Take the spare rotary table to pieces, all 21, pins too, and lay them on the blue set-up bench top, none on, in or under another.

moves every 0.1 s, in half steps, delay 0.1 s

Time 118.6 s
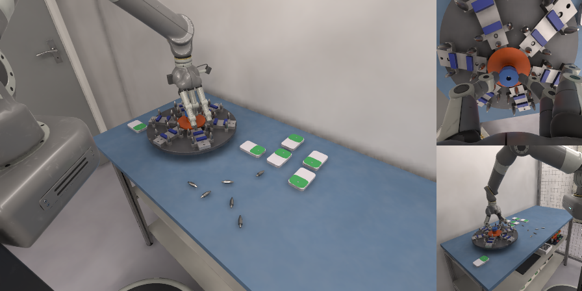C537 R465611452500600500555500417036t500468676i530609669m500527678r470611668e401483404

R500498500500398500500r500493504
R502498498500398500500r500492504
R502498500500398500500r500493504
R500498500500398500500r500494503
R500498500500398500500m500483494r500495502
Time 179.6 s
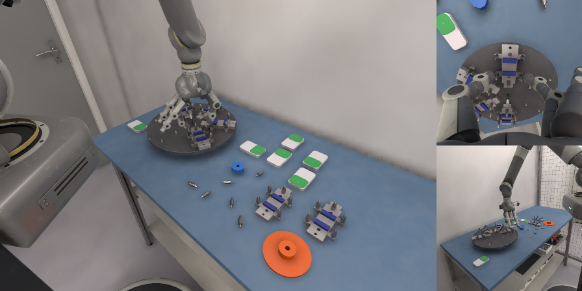C537 R475607425501600500406500465062t500457676i530625656m500542678r470625657e456456373

hold
hold
hold
R500520500t500504500m500496500
R500542500t500505500m500495500
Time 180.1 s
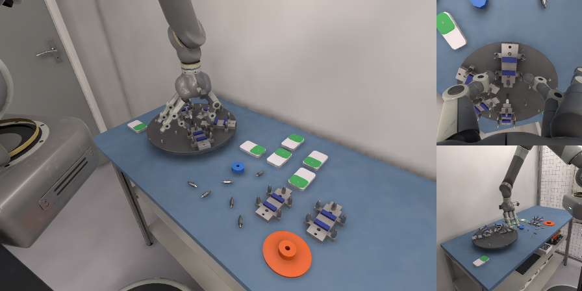C537 R475607425500600500406500465062t500457676i530625656m500542678r470625657e456456373

R500554500t500505500m500495500
R500552500t500505500m500495500
R500538500t500505500m500495500
R500522500t500505500m500495500
R500512500t500505500m500495500
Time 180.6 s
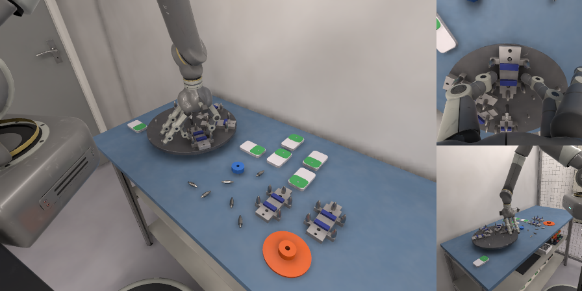C537 R475620425500600500406500466048t500463676i530625656m500535678r470625657e459464380

R500508500t500505500m500495500
Rt500505500m500495500
Rt500500499m500495500
R500504498t500503499i500499501m500496499
Rt500509497i500495505m500487496r500495504
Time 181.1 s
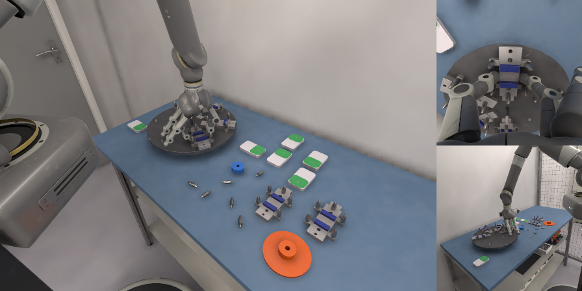C537 R475622425500600500406500465040t500467676i530625656m500530678r470625657e459466381

R500504500500500500500t500515496i500493506m500479493r500493506
R500502500t500516495i500493506m500477492r500493506
R500498498i500492506r500492506
R500492498t500515496i500492506r500492506
R500478500i500492506r500492506e490484492
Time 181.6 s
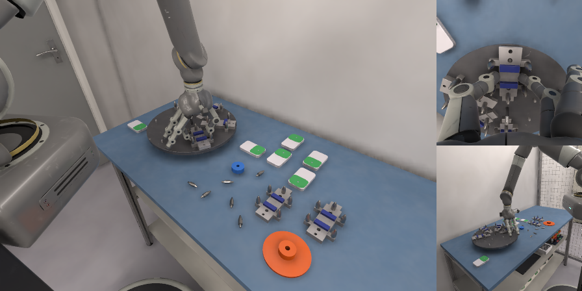C537 R475622425500600500406500465036t500469675i530615665m500528677r470615665e460466380

R498464500i500492505r500492505
R488448502500496500500i500492505r500492505
R474438505500494500500i500494504r500492505
R442452510500490500500i500494504r500492504
R411472517500486500500
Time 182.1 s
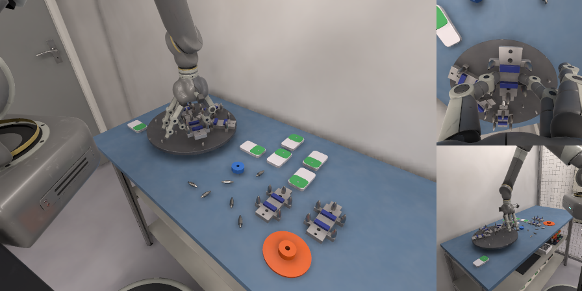C537 R471609426500600500407500462036t500469675i530605672m500528677r470603673e455458376

R399488522498486500500i500499500
R397496522498486500500r500496502
R397500520500486500500
R399498520500486502500i500497501
R397498520500486502500e445500520
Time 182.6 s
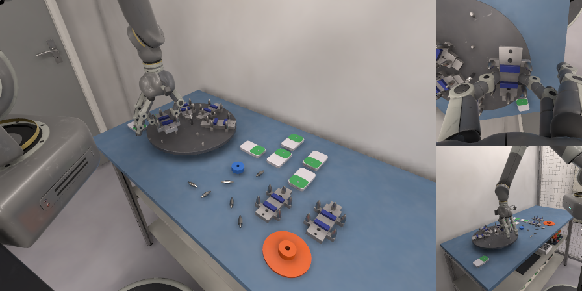C537 R442607432500600500413500450036t500469675i530602673m500528677r470596676e441454380

R397498520500486500500i500495502r500499500
R397498520500486500500i500495502
R399500520500486502500
R403512519500486502500
R409530517500486500500
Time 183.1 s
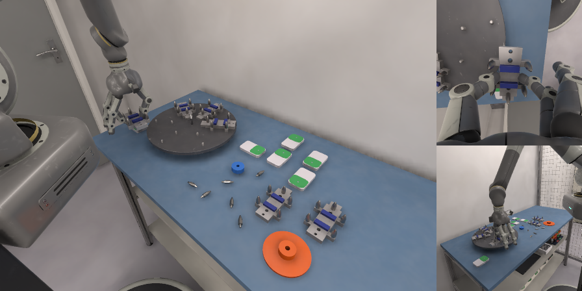C537 R413608437500600500421500438036t500469675i530595676m500528677r470594676e426455385

R428558515502486500500
R452580510502486500500
R478582505500488502500
R492574502500490502500
R498554500502494500500
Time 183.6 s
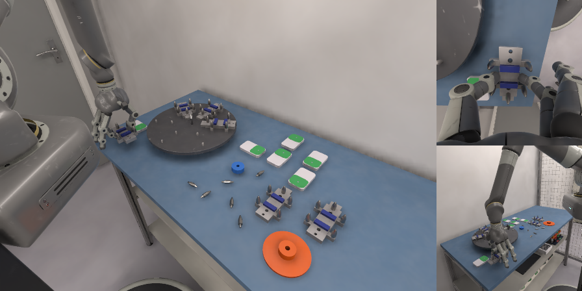C537 R399627441500600499429499429036t500469675i530595676m500528677r470594676e415468397

R500532498
R502516498
R502508500
hold
hold
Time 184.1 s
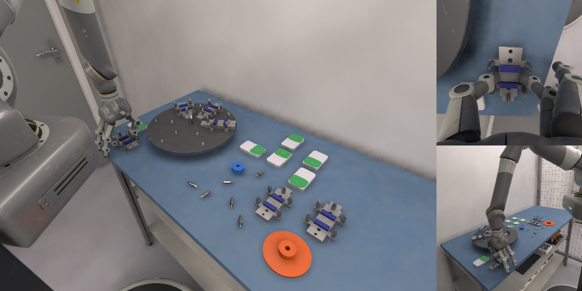C537 R399634440500600500431500428036t500469675i530595676m500528677r470594676e414475401

Rt500511497m500483495
Rt500504499m500494499
Rt500499500m500501500
R500494500t500498500m500502500
R500478500t500497500m500503500
R500460500t500496500m500503500
R502436498t500490500i500514493m500510500r500514492
R504418500t500491500i500520489r500520489e511442460
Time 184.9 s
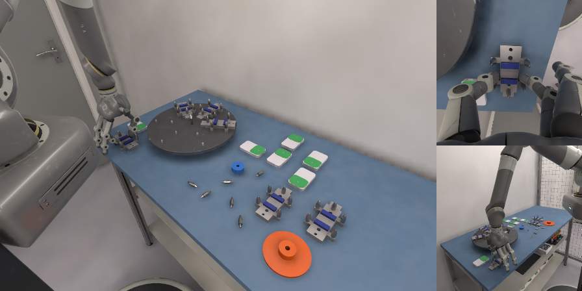C537 R398629441500600500431500428043t500466676i530595676m500532678r470594676e415472399

R516412509500506500500t500493500i500522486r500520488e517444457
R531418521498512500500i500515489r500517489e527454461
R557446540498516500500i500510492r500511491
R578476555498518500500i500506495r500507494
R588494561498520500500i500504497r500504497
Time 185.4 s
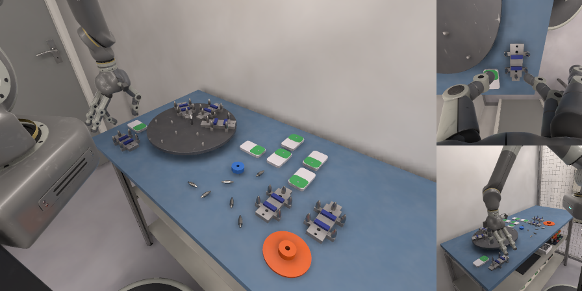C537 R406608445500600501425501433060t500457676i530621660m500541678r470621660e421459389

R590498561500520500500
R588500559500520500500
R588500559502518500500
R588500561502518500500
R588500559500520500500
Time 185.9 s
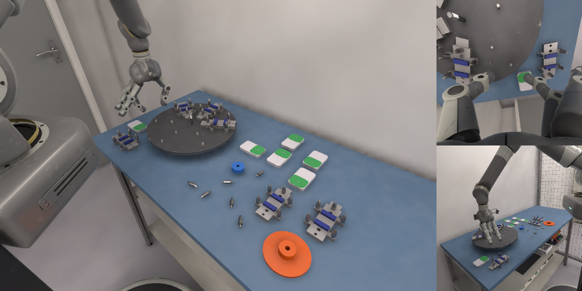C537 R430607462500600500414500448061t500457676i530625657m500541678r470625657e433467394

R584500557500518498500
R576500551502516498500
R559500540502514500500
R543500529502510500500
R523500515
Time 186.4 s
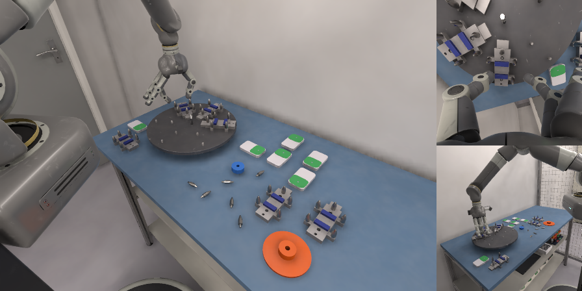C537 R453607477499600500407499464061t500457676i530625657m500541678r470625657e443480399

R506500506
hold
hold
hold
hold
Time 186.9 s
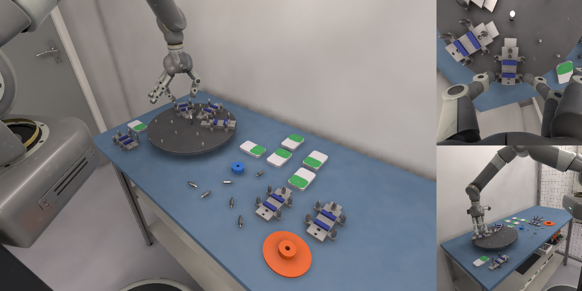C537 R455607479500600500406500465061t500457676i530625657m500541678r470625657e443481399

hold
R498520500t500505500m500495500
R500542500
R500554500m500495500
R500550500t500505500m500495500
R500538498t500505500m500495500
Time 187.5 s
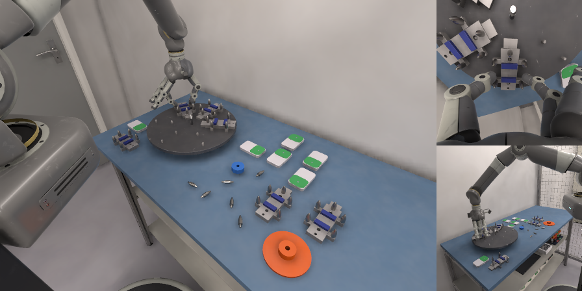C537 R455617479500600500406500465052t500461676i530625657m500536678r470625657e444487402

R500522498t500505500m500495500
R500512500t500505500m500495500
R500508500t500505500m500495500
R500506500t500505500m500495500
Rt500502499m500496499
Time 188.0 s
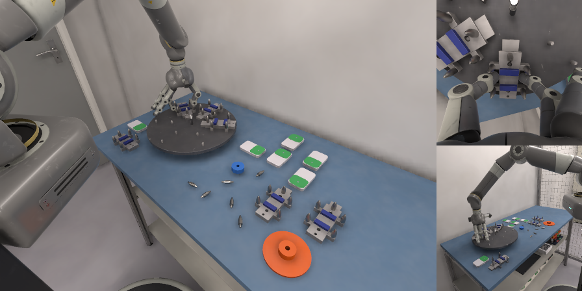C537 R455622479500600500406500465040t500467676i530625657m500530678r470625657e444490403

Rt500507498i500497503m500487496r500497503
Rt500513496i500493506m500479493r500493506
Rt500515496i500491507m500477492r500491507
Rt500515495i500492506m500477492r500492506
R500498498i500492506r500492506
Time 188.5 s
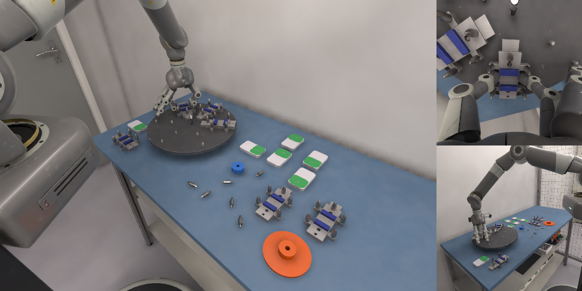C537 R455622479500600501406500465036t500468675i530617664m500528677r470617664e444490403

R500492498t500515496i500492505r500492505
R500478500i500492505r500492505
R502460498500502500500i500492505r500492505
R512444496500508500500i500492505r500492505
R530436491500516500500i500492505r500492504e499458482
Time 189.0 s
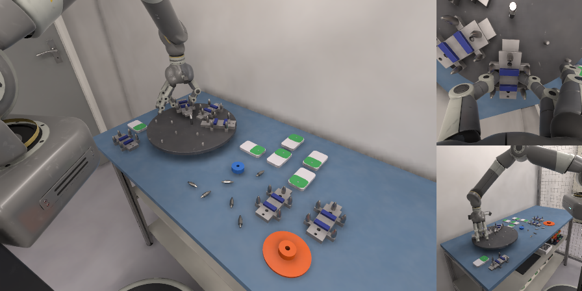C537 R455616478500600500406500466036t500469675i530605671m500528677r470605671e444486402

R563452478500524500500
R589474469500530500500i500497501r500496502
R603490464498532500500r500496502
R605496464498532500500
R603498462500532500500i500497501
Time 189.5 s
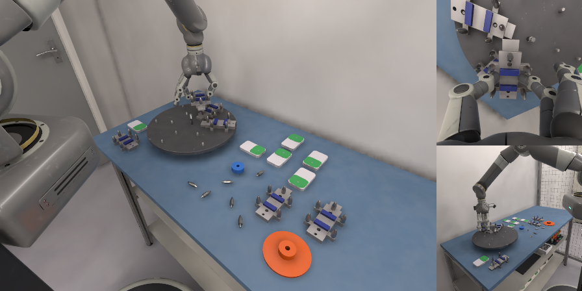C537 R480607470500600500400500495036t500469675i530598675m500528677r470596676e452480395

R601498464500532500500
R603498464500532500500
R603500464500534500500
R601498462500534500500
R603498464500532498500
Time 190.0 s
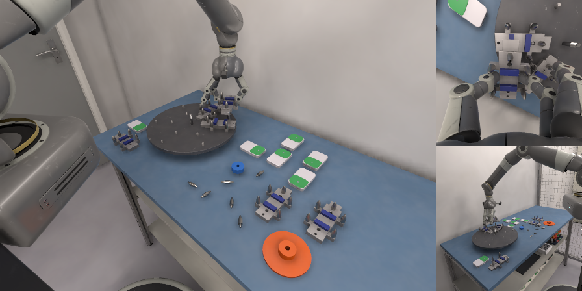C537 R506608461500600500403500524036t500469675i530595676m500528677r470595676e462483391

R603498464500532498500
R601500464500532500500
R601508464502532500500
R595522467502532498500
R575552473500532498500
